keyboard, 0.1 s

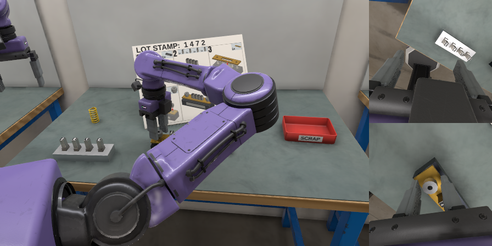R -105 451 702, -1 100 -1, 56 1 83, 38. L -474 270 702, 0 100 0, 97 0 25, 94. Camera 519, -3 52 86, 100 5 0

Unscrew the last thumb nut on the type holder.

R> e7
